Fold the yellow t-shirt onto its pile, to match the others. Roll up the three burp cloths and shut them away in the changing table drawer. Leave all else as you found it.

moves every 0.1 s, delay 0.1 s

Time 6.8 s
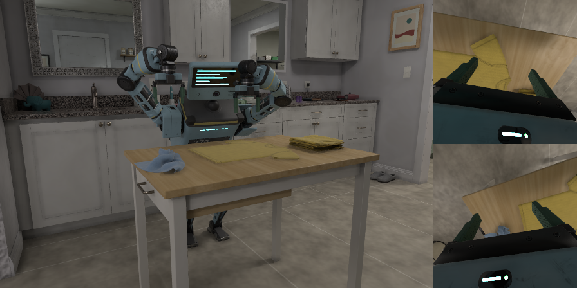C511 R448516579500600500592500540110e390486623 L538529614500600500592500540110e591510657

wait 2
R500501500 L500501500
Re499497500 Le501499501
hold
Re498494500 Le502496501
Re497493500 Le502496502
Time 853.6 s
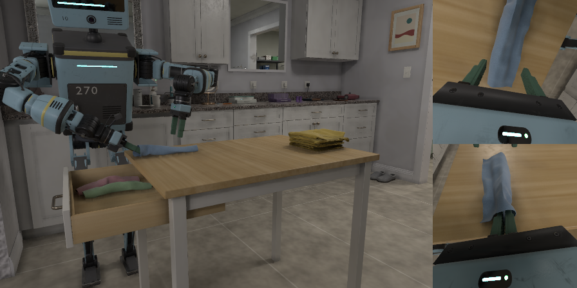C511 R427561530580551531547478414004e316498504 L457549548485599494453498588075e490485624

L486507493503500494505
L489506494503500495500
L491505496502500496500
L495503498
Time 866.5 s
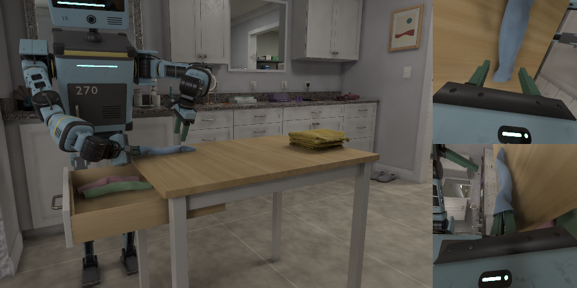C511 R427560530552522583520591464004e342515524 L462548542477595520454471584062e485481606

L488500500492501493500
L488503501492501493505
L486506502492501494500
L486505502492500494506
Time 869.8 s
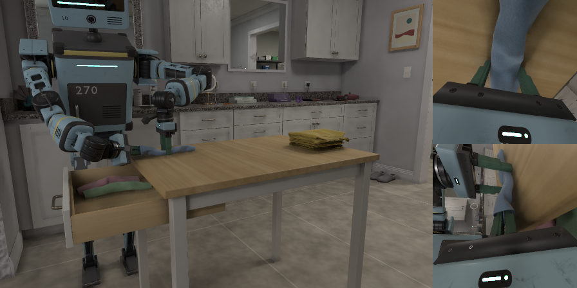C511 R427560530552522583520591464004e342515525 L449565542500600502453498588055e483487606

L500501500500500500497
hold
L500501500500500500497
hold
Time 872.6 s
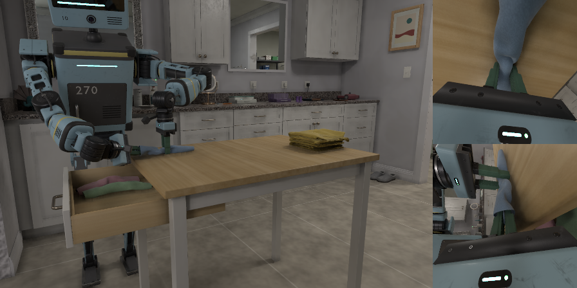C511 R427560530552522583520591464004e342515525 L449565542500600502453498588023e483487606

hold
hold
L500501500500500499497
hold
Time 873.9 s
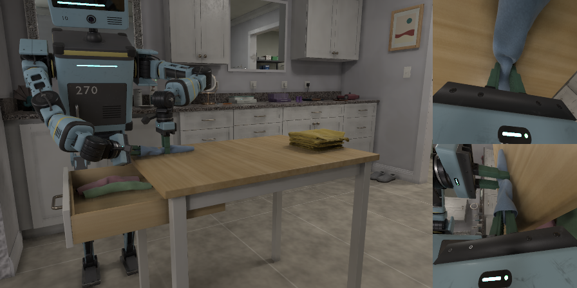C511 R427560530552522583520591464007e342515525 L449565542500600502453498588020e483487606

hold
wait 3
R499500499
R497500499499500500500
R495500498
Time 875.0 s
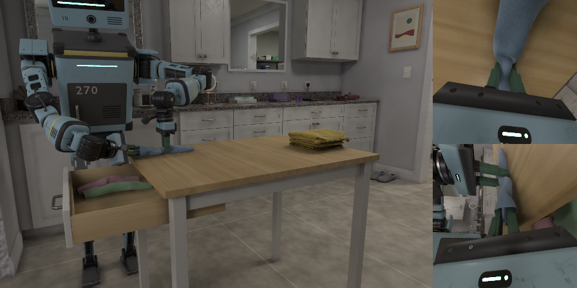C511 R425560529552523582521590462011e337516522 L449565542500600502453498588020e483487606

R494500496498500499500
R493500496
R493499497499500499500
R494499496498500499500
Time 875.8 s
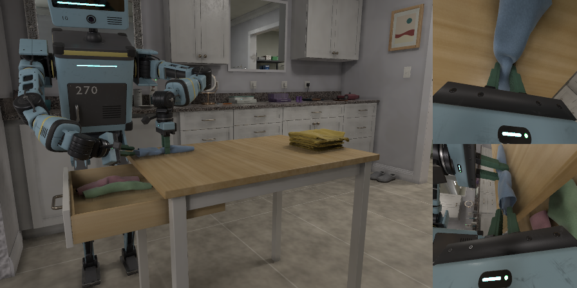C511 R419559526552527581524587456011e329516518 L449565542500600502453498588020e483487606

R494498496496499498500
R493497496495499498500
R492496495494500498504
R491495494493500497500
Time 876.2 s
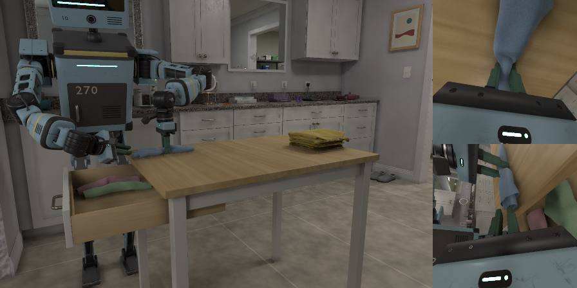C511 R416558524552531579527582450014e323516515 L449565542500600502453498588020e483487606

R489494492492499496504
R488491491490498496500
R487489490489499496500
R485488489488499496500
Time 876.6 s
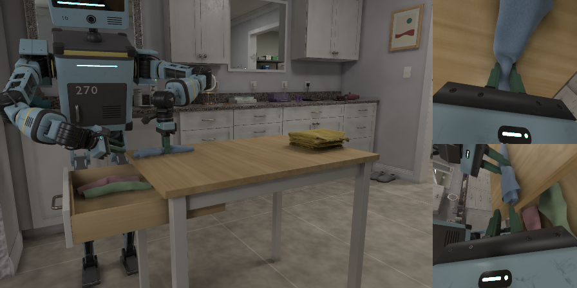C511 R411554520553539575533572439018e314513510 L449565542500600502453498588020e483487606

R484487488488498495505
R484487488488498495500
R483487487488498495503e476486490
R483487487488499495500
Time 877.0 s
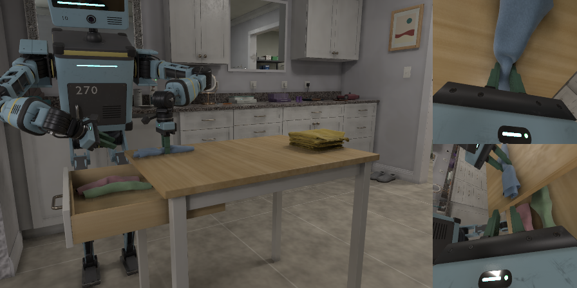C511 R404549514555549568539557428026e303508506 L449565542500600502453498588020e483487606

R483488487489499496500
R483489487489500497500
R482490487489501498505
R480489487490501497500
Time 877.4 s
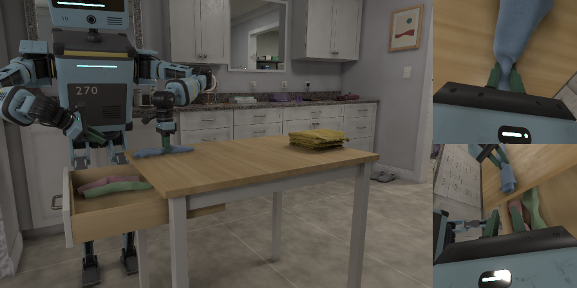C511 R396544509558557559542541419031e293503504 L449565542500600502453498588020e483488606

R479488486490501497500
R478489485489501498500
R478489485489501498505
R478490485490501497500
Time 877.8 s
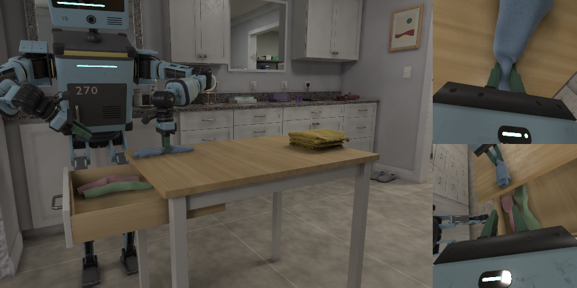C511 R386539502561563548542525413036e281498504 L449565542500600502453498588020e483488606

R479493485492501498500
R479496486492501498500e480490503
R479497486493501498503
R479499485494502499500
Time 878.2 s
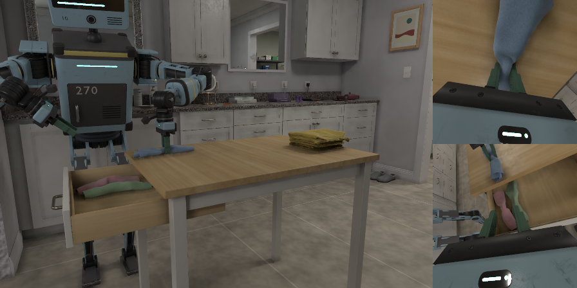C511 R377536496564566538541513410039e271494505 L449565542500600502453498588020e483487606

R479502485494502500500
R478501484494502500500
R478501484495502499500
R480501485496503499500
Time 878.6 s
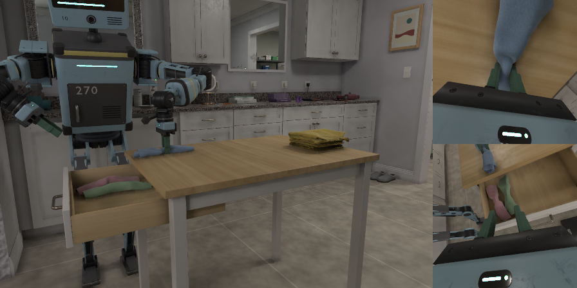C511 R367536489566569530538505408039e263493508 L449565542500600502453498588020e483487606

R483501488496502499503
R486500490496501500500
R491500493498501500500
hold
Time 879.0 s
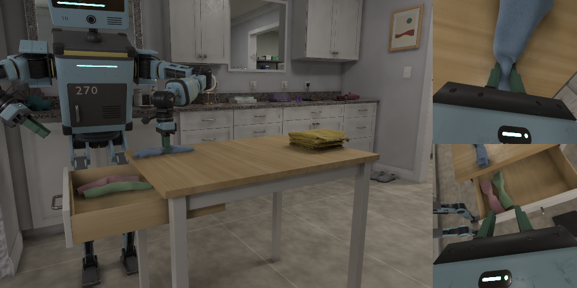C511 R361536484567569525536500407042e258492510 L449565542500600502453498588020e483487606

R499501499
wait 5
R501500500
hold
R501501500
hold
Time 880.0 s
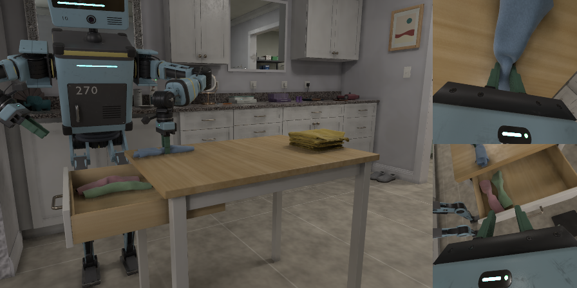C511 R361537484567569525535500406042e258492510 L449565542500600502453498588020e483487606

hold
hold
L500499500
L500496499
L500493499499500500497
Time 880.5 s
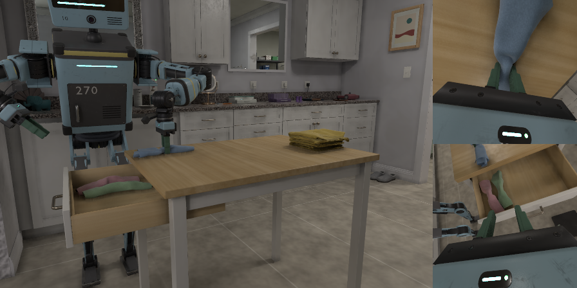C511 R361537484567569525535500406042e258492510 L449564542500600502453498588019e483487606

L500491499
L500490500500500500497
L499490499
L500489499500500500497
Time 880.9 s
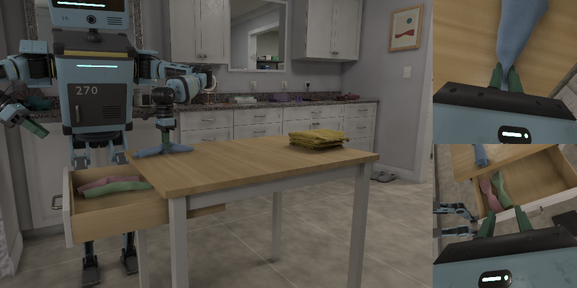C511 R361537484567569525535500407042e258492510 L449560541500600502453499588014e484485607

L500488499
L499488499500500500497
L499489499e500492498
L498488498
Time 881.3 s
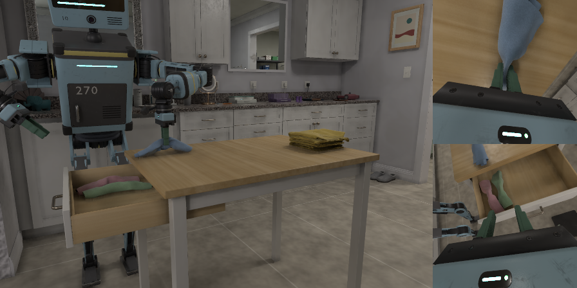C511 R361537484567569525535500406042e258492510 L449555541500600501453499588009e484483607

L497487496
L495487495
L494486493499500500500
L494485491
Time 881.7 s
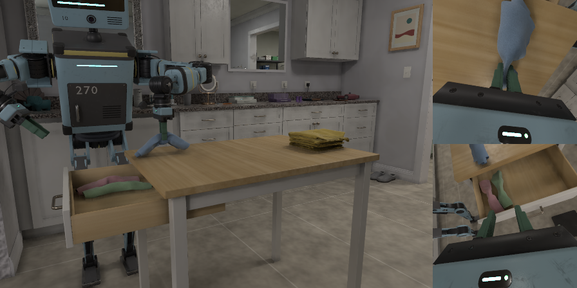C511 R361537484567569525535500406042e258492510 L446548538500600501453500588009e484480605

L492484489499500499500
L491484488499500499500
L490486488499500499500
L490487487498500499500
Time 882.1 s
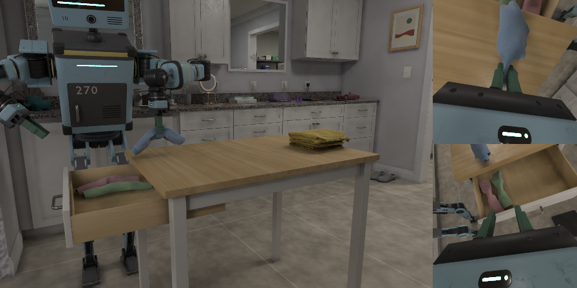C511 R361537484567569525535500407042e258492510 L443542534502600499453501588009e482478600

L489489486e493492487
L489491486499500500500
L489494486498500499500
L489496486
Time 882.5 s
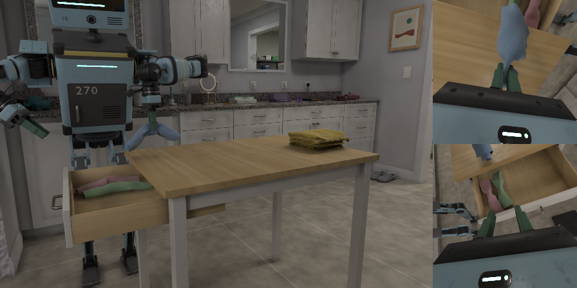C511 R361537484567569525535500407042e258492510 L438539528503600497453504588009e478475594

L489498485498500499500
L488498483
L486499482
L486499481498500499500
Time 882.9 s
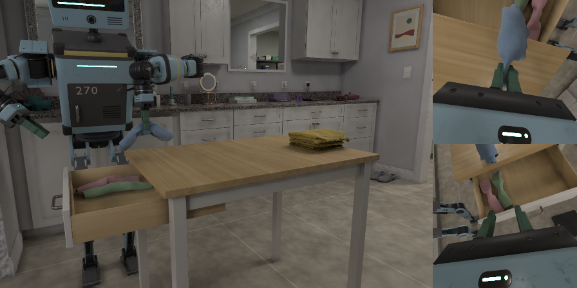C511 R361537484567569525535500406042e258492510 L433538520504600495453506588009e473476587

L486500481
L485500480498500499500
L485500479498500499500e482497483
L485499479498500499500
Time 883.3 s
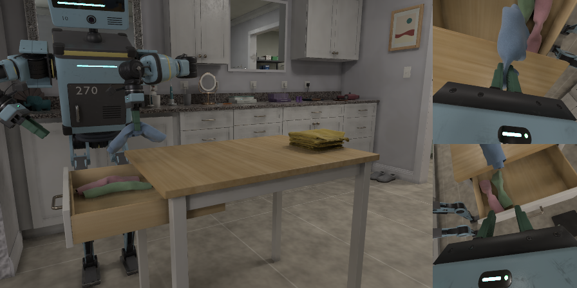C511 R361537484567569525535500407042e258492510 L427538511505600493453509588009e466476580

L486499480
L486500481498500500500
L487500481498500499500
L487501482498500499500
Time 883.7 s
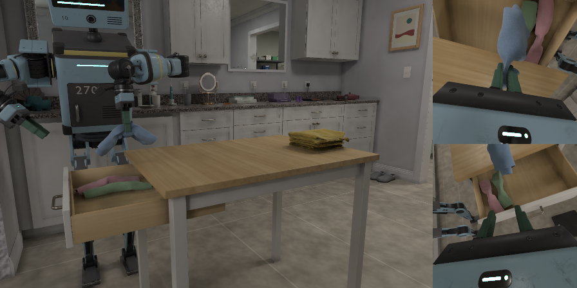C511 R361537484567569525535500407042e259492510 L421537503506599490453511588009e458476573

L487503482498500499500
L488505482498500499500
L487507481498500499500
L487508482498500499500
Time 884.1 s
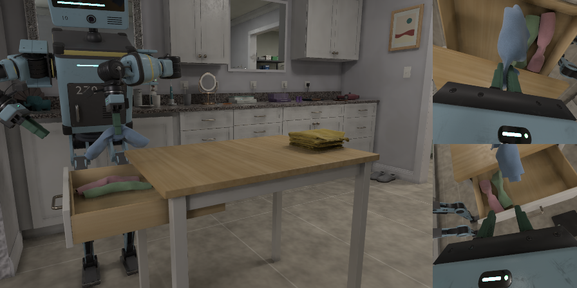C511 R361537484567569525535500406042e259492510 L415539494508599488453514587009e449478568

L487508483498500499500
L489508484
L490509486498500499500
L492507489e485501494
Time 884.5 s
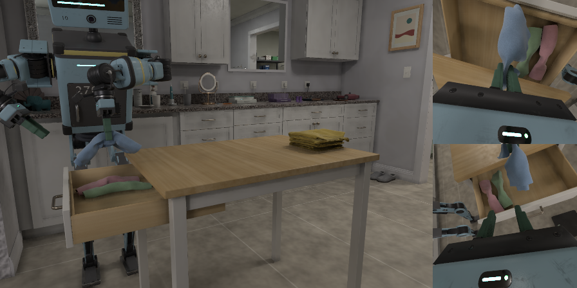C511 R361537484567569525535500406042e259492510 L410543487509599486453517587009e440480564

L494505492
L497502495
hold
L500500500499500500500
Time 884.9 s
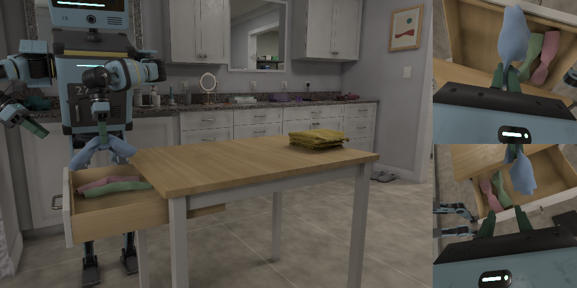C511 R361537484567569525535500407042e258492510 L409545485509598485453517587009e436480563

L500500500
hold
hold
hold
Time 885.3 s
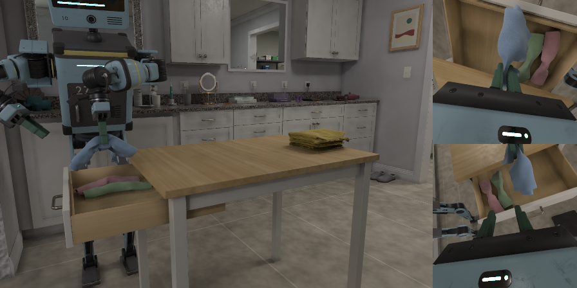C511 R361537484567569525535500407042e258492510 L409545485509598485453518587009e437480563

hold
hold
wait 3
L500502500499501502500
L500504499498501503500
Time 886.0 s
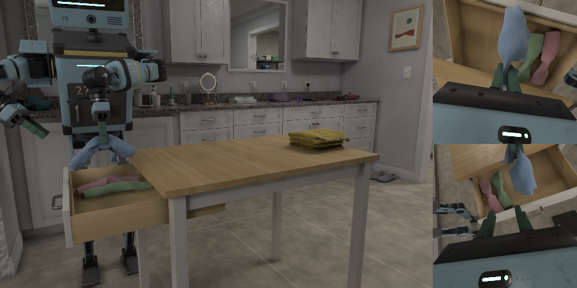C511 R361537484567569525535500406042e258492510 L408545485508598484454518587009e438481563

L501506499498501504500
L501506500497501505500
L501508500497501505500
L500508500497501505500
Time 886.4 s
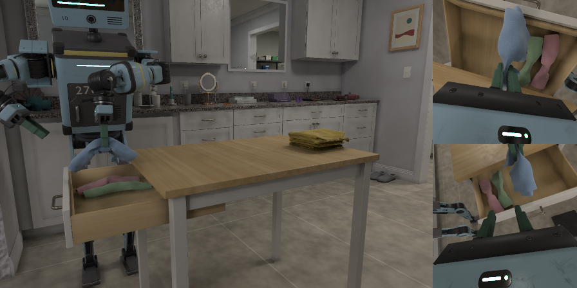C511 R361537484567569525535500406042e258492510 L409548485500598479454519587009e442483565

L500509500497501505500
L500510500497501504500
L501509499497501504500
L501509499498501504500
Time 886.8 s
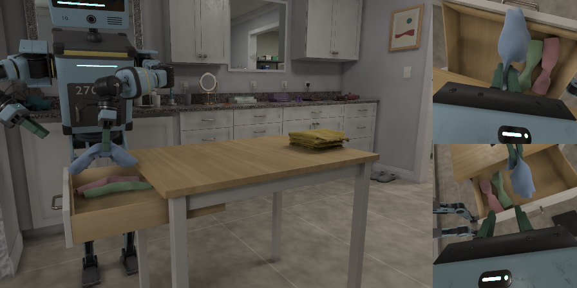C511 R361537484567569525535500406042e258492510 L409552485494597475454519587009e445487567

L501510499498501503500
L501509499498500502500
L500510499498500502500
L501510499
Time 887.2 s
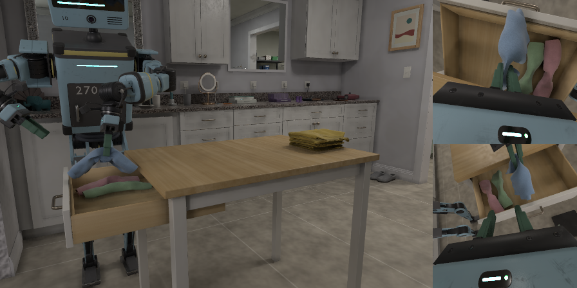C511 R361537484567569525535500406042e258492510 L409556484491596473454520586009e446490569

L501510499499501501500
L501510500499501501500e501503501
L501510500498500502500
L501508500498500502500
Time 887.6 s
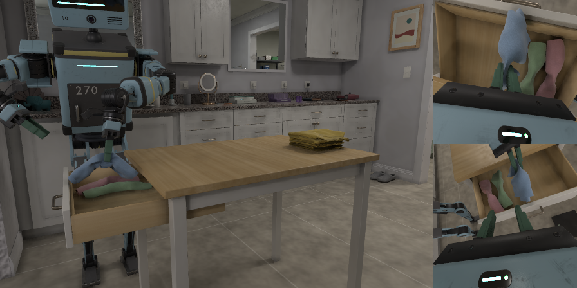C511 R361537484567569525535500407042e258492510 L410560484489595471454521586009e447492569

L502509501500500500500
L503509501501499497500
L503509501501499495500
L503508502502499495500
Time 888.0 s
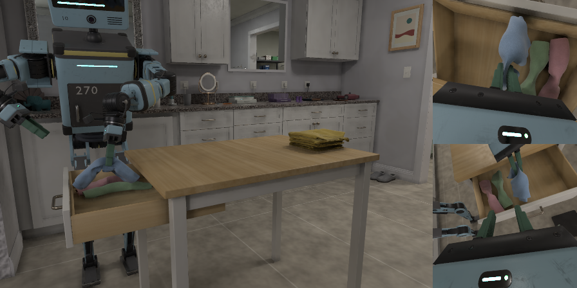C511 R361537484567569525535500407042e258492510 L411564484492596471454522586009e445494569

L503507501502499495500
L503508501502499494500
L502509502502498494500
L501509501503498494500
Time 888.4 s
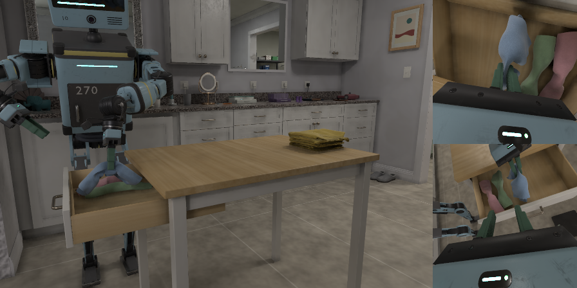C511 R361537484567569525535500406042e258492510 L412568485501597475454523586009e442495568

L501509500503499494500
L500510500503499494500
L500509500503498494500
L500508500503498494500
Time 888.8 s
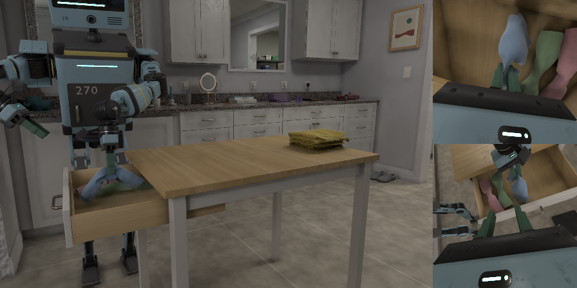C511 R361537484567569525535500406042e258492510 L412572485510597480454523586009e434496565

L501506500502499494500
L501504500502499496500
L500502500501499498500
hold
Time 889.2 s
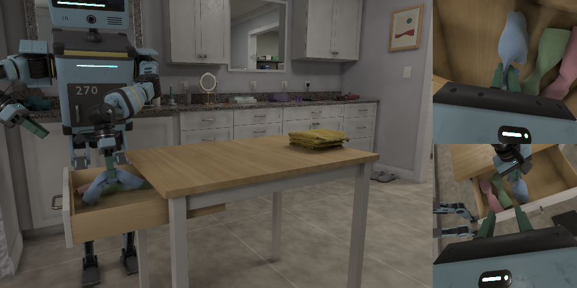C511 R361537484567569525535500407042e258492510 L412574485516597483454523586009e429497564

hold
hold
hold
hold
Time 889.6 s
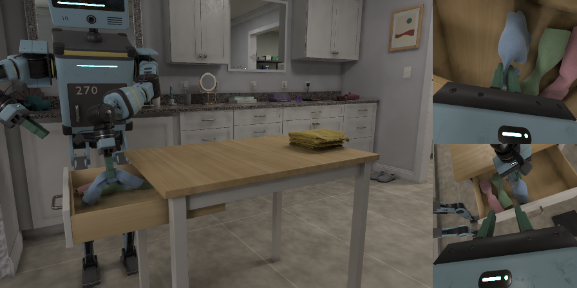C511 R361537484567569525535500407042e258492510 L412574485516597482454523586009e429497564

hold
hold
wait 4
L501501501501500499500
L502503501
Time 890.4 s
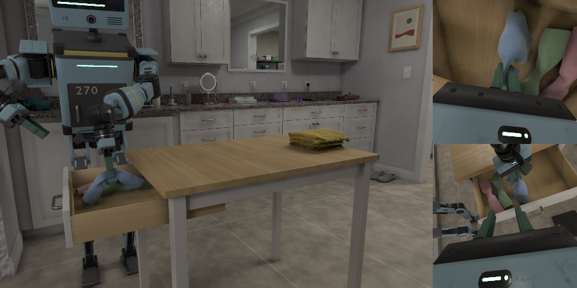C511 R361537484567569525535500407042e258492510 L412574485516597483454523586009e429497564

L502504501501500499500
L503504501501499498500
L502504502
L502504502500500498500
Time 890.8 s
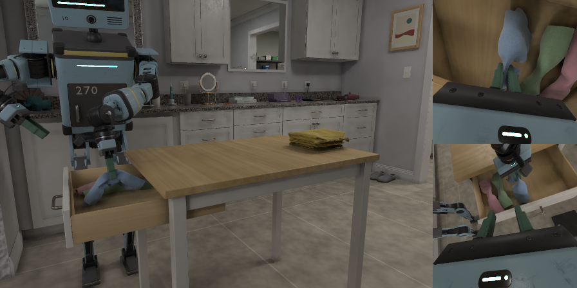C511 R361537484567569525535500406042e258492510 L413576486518597485454522586009e427498564

L504504502501500498500
L503504502
L503505501500499499500
L504505501500499498500
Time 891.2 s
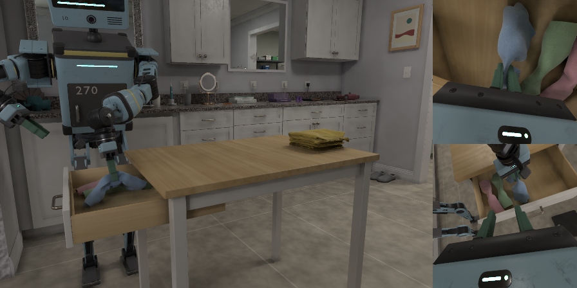C511 R361537484567569525535500406042e258492510 L415578487520597485454523586009e426499564

L503505502501500499500
L503505502501500499500
L503505501
L503505501500500499500
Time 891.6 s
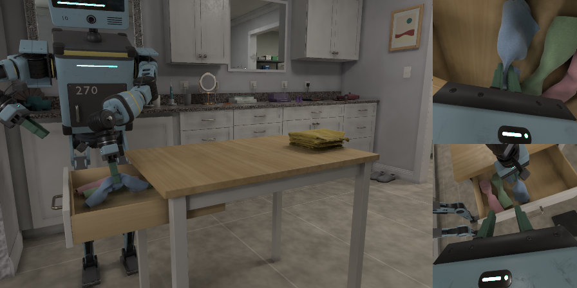C511 R361537484567569525535500406042e258492510 L416580487522597486454523586009e425500564

L503505501
L503505501501500499500
L503506501
L502506502500500500500
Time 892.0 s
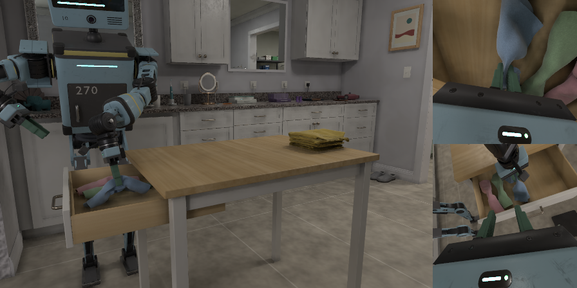C511 R361537484567569525535500407042e258492510 L418582488524596487454522586009e424501564

L503506502
L503506501
L502506501499500501500
L501506501
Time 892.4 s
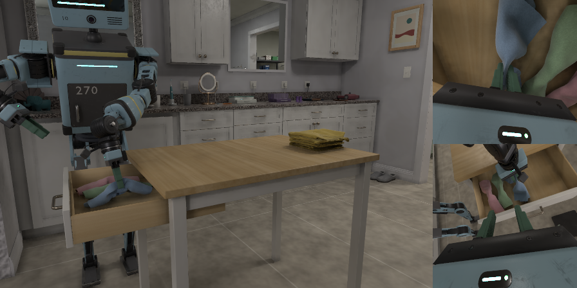C511 R361537484567569525535500407042e258492510 L419585488523596487454523586009e425503565

L502506501
L501505501
L501505501500500501500
L500506500
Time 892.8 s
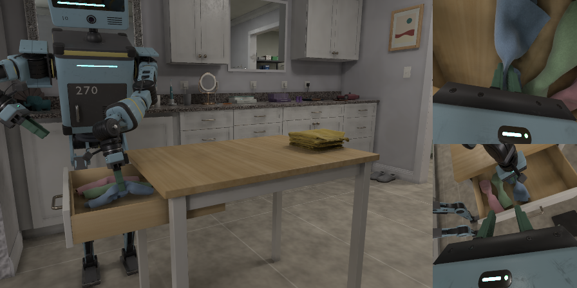C511 R361537484567569525535500406042e258492510 L419587489522596486454523586009e424504566

L501506500499501502500
L500505500
L501505500499500502500
L499504500499500502500
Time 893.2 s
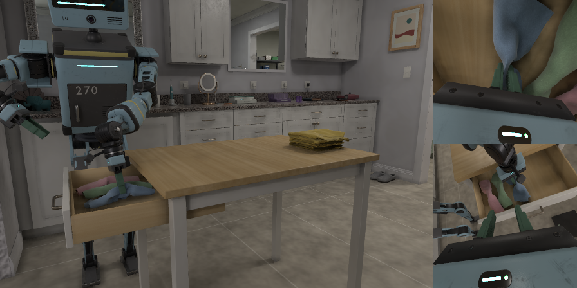C511 R361537484567569525535500407042e258492510 L420590489520597485454523586009e425506566

L500503500499501501500
L500503500499501501500
hold
hold
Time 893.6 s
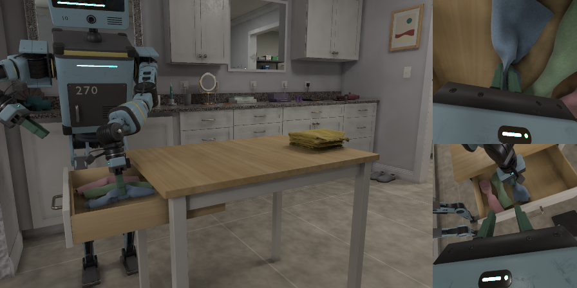C511 R361537484567569525535500406042e258492510 L420591489518597483454523586009e426506567

hold
L500500500501500500505
L500499500501500501518
L500499500
